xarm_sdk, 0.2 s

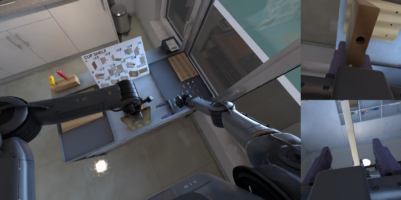R 375 -169 105, 0 100 0, -100 0 0, 76. L 376 -13 276, 0 0 -100, 100 -1 0, 20. Base. Camera 208 -21 963, 30 -13 -94, -40 -92 0
right.set_servo_cartesian([375.4, -168.6, 104.8, -114.2, 89.9, -24.1])
right.set_gripper_position(683)
left.set_servo_cartesian([375.9, -12.9, 276.4, -179.8, 0.0, 89.3])
left.set_gripper_position(183)
base.move(0.0, 0.0, 0.0)

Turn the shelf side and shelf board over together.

right.set_servo_cartesian([375.7, -168.4, 104.9, -96.4, 89.9, -6.3])
left.set_servo_cartesian([376.7, -12.7, 272.9, -179.9, -0.2, 89.5])
left.set_gripper_position(1)
base.move(0.0, 0.1, 0.0)
